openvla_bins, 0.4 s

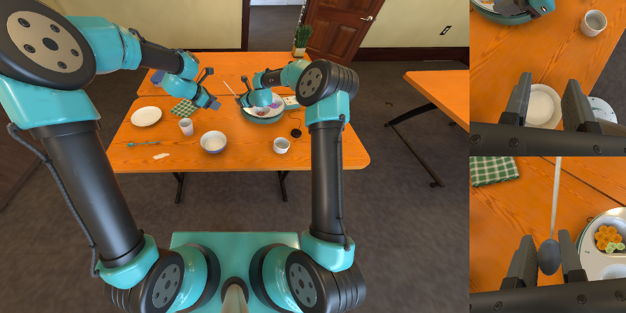R 29 -325 904, -55 -25 80, 68 -69 26, 27. L -89 -240 716, 64 14 75, 44 73 -52, 38. Camera 750, 0 -57 -82

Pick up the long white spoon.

122 194 87 108 83 44 3 123 147 154 125 141 195 102
